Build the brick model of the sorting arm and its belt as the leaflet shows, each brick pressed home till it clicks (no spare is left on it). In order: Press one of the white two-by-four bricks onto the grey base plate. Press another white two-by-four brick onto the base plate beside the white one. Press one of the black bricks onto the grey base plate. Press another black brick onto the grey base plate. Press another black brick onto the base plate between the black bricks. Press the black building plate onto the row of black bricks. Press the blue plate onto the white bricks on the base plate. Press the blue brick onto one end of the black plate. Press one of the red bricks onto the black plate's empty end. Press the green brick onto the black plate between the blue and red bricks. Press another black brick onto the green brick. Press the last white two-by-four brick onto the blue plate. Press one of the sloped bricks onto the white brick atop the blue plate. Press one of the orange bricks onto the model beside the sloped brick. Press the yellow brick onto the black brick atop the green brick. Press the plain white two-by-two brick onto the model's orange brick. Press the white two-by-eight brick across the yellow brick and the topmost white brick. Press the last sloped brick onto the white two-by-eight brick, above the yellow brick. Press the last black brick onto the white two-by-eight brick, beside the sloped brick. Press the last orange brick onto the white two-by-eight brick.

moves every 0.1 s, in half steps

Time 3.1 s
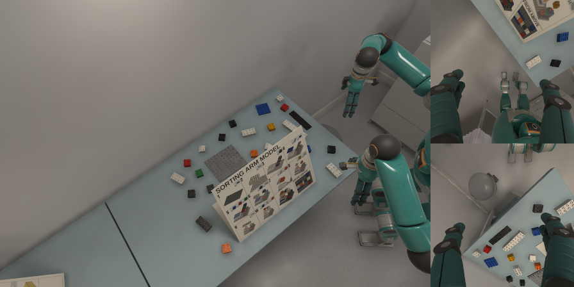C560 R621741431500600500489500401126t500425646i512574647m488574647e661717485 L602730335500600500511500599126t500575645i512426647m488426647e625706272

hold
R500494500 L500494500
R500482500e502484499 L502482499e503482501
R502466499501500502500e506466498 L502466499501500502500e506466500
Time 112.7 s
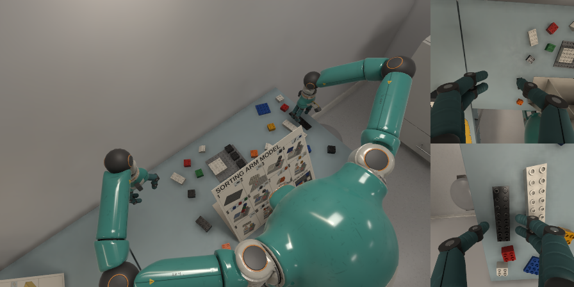C560 R583777440499600500418499443044t500469646i512530647m488530646e637677407 L423723328500600500581500559049t500534645i512468646m488468646e433678255

R500520500
R499524502e492510507
R501528498
R500522500
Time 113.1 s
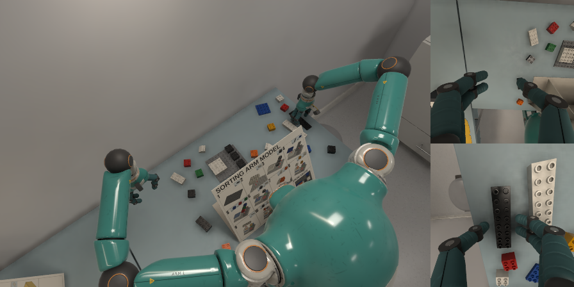C560 R583782440500600500418499443044t500469646i512530647m488530646e634678409 L423723328500600500581500559049t500534645i512468646m488468646e433677255

R498516499
R501514498
R503510500
hold
R501506498
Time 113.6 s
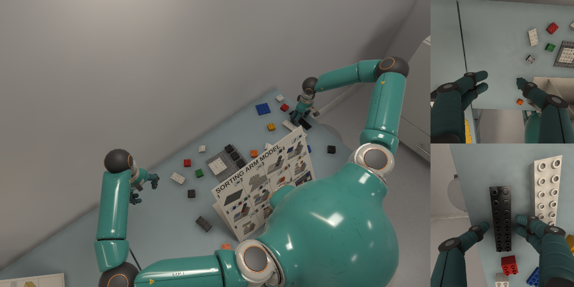C560 R583784440499600500418499443044t500469645i512530646m488530646e633679409 L423723328500600500581500559049t500534645i512468646m488468646e433677255

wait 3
R500508500
Rt500504500i500496500m500497500
Rt500505500i500495500m500496500
Re504508501
R500502500t500505500i500495500m500496500
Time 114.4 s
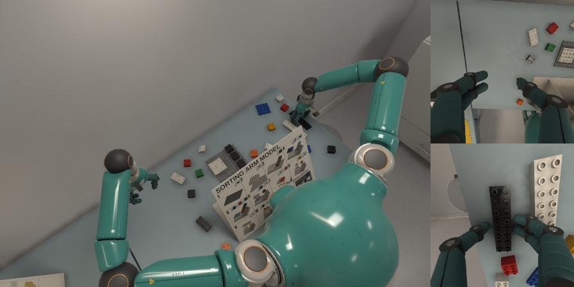C560 R583784440500600500418500443040t500470646i512528646m488528646e634680410 L423723328500600500581500559049t500534645i512468646m488468646e433677255

R501496498t500505500i500496500m500496500
R500490500t500505500i500496500e511504496
R500486500500500500500t500505500i500496500m500496500 Le501494498
R500486500t500505500i500496500m500496500e511504496
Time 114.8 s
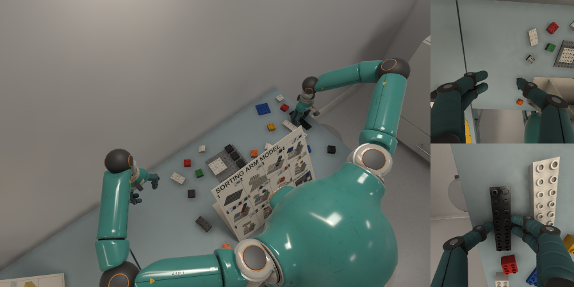C560 R584783440500600499418500443030t500476645i512522646m488523646e635680409 L423723328500600500581500559049t500534645i512468646m488468646e433678255

R496482502t500505500i500496500 Le502490497
R506502495t500505500i500496500m500496500e507510500
R496484505t500505500i500496500m500496500
Rt500505500i500496500
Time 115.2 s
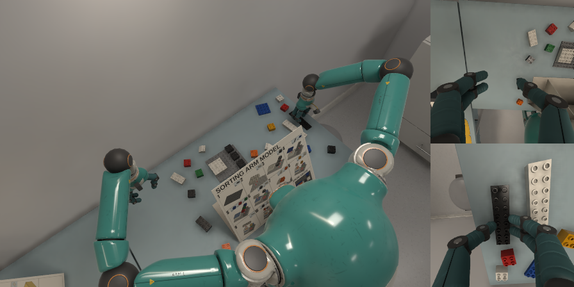C560 R583781440500600500418500443019t500482645i512518646m488519646e636680408 L423723328500600500581500559049t500534645i512468646m488468646e433677255

R499496502t500505500i500496500m500496500
Rt500505500i500496500m500496500
R501500498t500505500i500496500
Rt500505500i500496500m500496500
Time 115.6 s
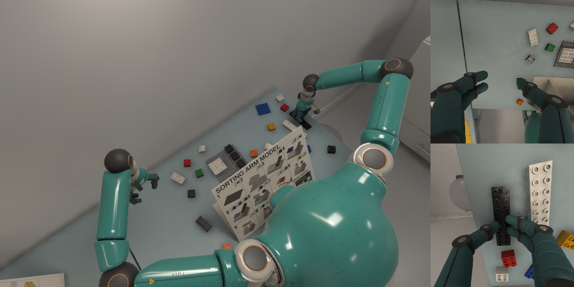C560 R583780440500600500418500443009t500488645i512513646m488515646e637680408 L423722328500600500581500559049t500534645i512468646m488468646e433677255

Rt500505500i500496500m500496500
Rt500505500i500496500
Rt500504500i500496500m500496500
Rt500493500i500504500m500502500
